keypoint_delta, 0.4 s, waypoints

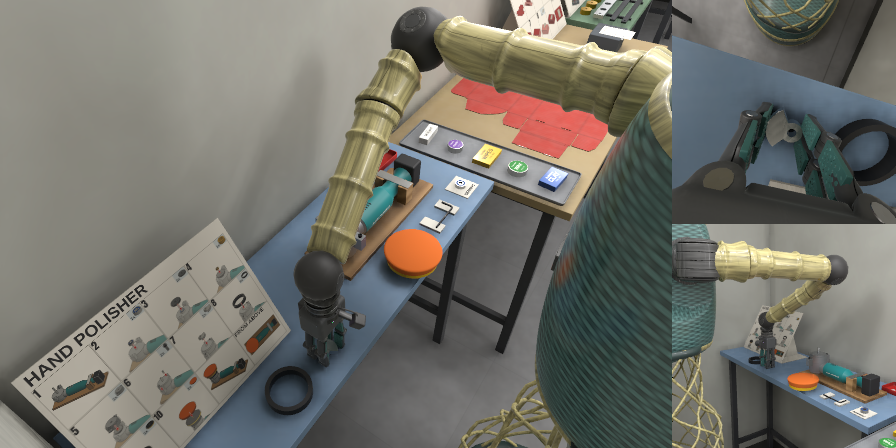R -57 907 553, 0 100 0, -60 0 -80, 40. Base. Camera 929, -3 71 71, 100 4 0

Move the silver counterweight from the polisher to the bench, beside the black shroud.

R500500500510500514490500487
